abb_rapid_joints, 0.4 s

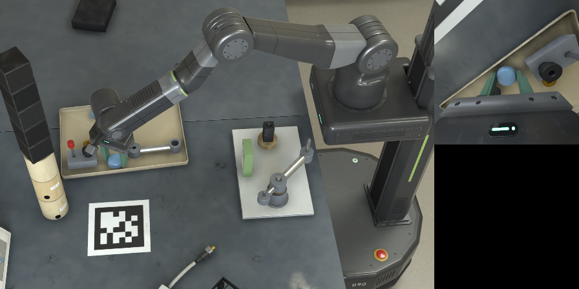R joints -15 75 42 0 63 -48, 757 113 779, 0 0 -100, 88 -47 0, 43. Torso joints 472. Base. Camera 616 1306 2353, -7 -61 -79, -99 10 1
MoveAbsJ [-14.5,75.0,42.0,-0.1,62.7,-47.5], vmax, fine, tool0;
g_MoveTo 43.0;
Set_torso [472.0];
Set_base [0.0,0.0,0.0];

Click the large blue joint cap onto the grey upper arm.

MoveAbsJ [-14.7,72.8,43.0,-0.1,63.9,-47.4], vmax, fine, tool0;
g_MoveTo 33.1;
Set_base [0.1,-0.2,0.0];
